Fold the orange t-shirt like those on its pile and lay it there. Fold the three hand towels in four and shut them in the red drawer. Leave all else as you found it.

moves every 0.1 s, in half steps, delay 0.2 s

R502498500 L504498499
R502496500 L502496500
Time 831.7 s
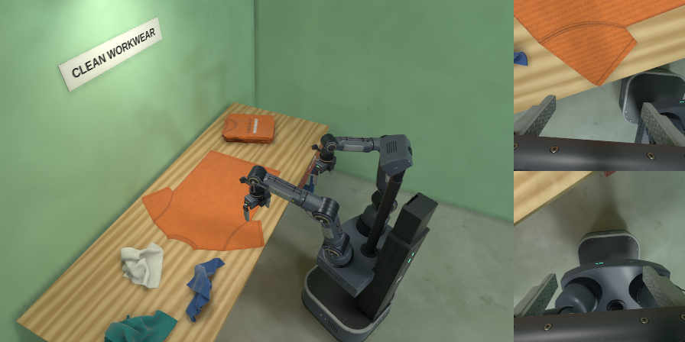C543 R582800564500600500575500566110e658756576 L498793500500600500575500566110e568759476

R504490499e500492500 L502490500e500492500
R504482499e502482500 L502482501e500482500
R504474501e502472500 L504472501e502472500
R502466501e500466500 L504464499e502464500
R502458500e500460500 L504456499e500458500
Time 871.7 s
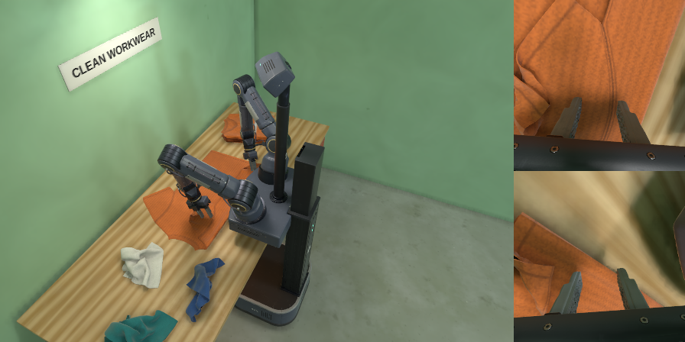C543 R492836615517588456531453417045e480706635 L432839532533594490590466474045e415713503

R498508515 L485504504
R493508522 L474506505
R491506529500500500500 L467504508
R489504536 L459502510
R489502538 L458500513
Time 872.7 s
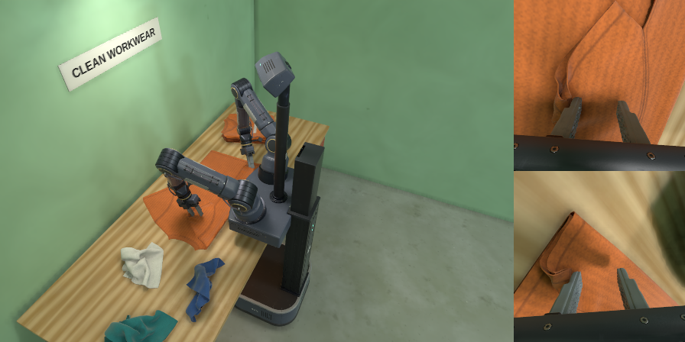C543 R487839629520584449530445422045e477713641 L417840536533594490590465473045e411718503

R486498543 L458498513
R486498543 L458500513
R486500541 L461500510
R489500538 L465498509
R490500534 L469498508
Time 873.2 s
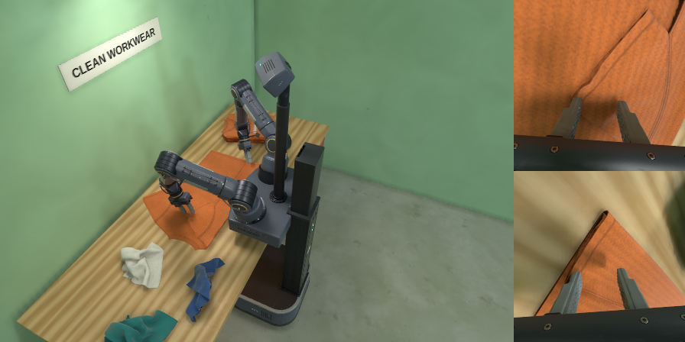C543 R483839641520584449530445422045e477716643 L406840540533594490590465473045e409722504

R493500522 L479498507
R494500516 L486500503
L494498501
R500498502
hold
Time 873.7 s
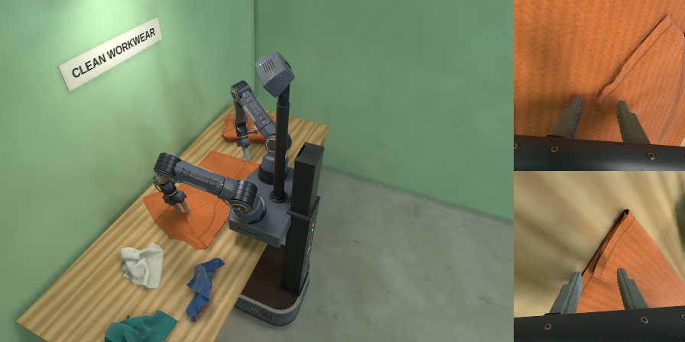C543 R481839648520584449530445422045e476719645 L399840542533594490590465473045e408725505

hold
R488490509505500503500 L485490506501500504500
R474480519512498505500 L467478515502500508500
R458472529516496506500 L448466524503500512500
R449470534518496508500 L437464527504500515500
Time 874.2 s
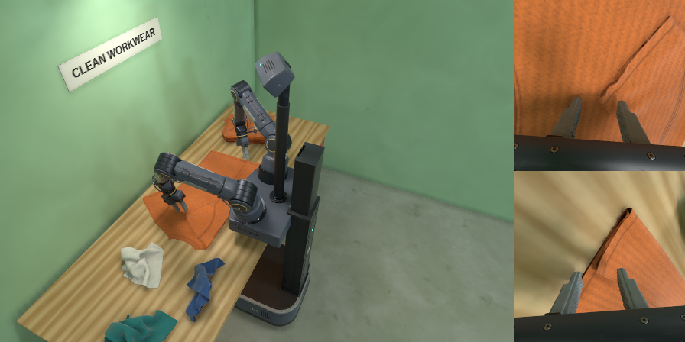C543 R479838650519585451530447421045e476719645 L397839543531594490590467473045e408725505

R438472539523496509500 L425466532506500517500
R432476540525494510500 L422470534506500517500
R427486537523494511500 L420482535504500515500
R422494534523496511500 L421492537504500515500
R419500529523498511500 L421500539503500514500
